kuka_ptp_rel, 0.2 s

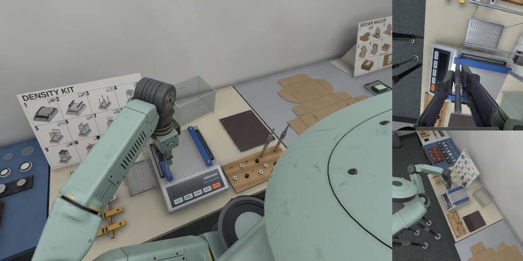R joints -76 112 58 127 53 100 -148, 529 16 1011, 0 0 -100, 100 -5 0, 14. Torso joints 605. Base. Camera 207 156 1542, 51 -40 -76, -60 -80 1

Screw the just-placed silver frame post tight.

PTP_REL {A1 2.58, A2 -3.47, A3 -1.54, A4 -0.12, A5 1.37, A6 3.69, A7 21.64}
GRIP(7.4)
SET_torso({t1 -1.4})
